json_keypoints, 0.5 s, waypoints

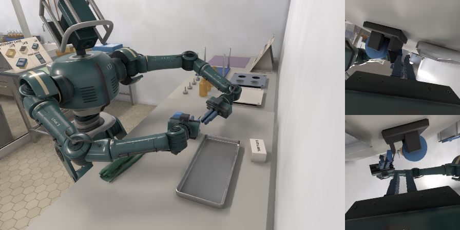R 478 143 1001, -42 89 -19, -91 -42 5, 18. L 496 238 951, -18 -92 -34, 98 -14 -13, 8. Base. Camera 933 -485 1440, -57 67 -48, 77 63 -5
{"right": {"points": [527.9, 36.6, 1023.3, 495.0, 151.1, 999.6, 460.7, 135.4, 1001.5]}, "left": {"points": [517.1, 349.3, 992.3, 509.6, 236.5, 949.6, 482.1, 240.4, 953.4]}, "base": [0.0, 0.0, 0.000]}

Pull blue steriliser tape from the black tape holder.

{"right": {"points": [528.1, 36.5, 1023.4, 495.2, 151.0, 999.6, 460.9, 135.3, 1001.6]}, "left": {"points": [537.1, 339.5, 988.9, 510.1, 229.4, 946.7, 481.1, 238.5, 952.7]}}
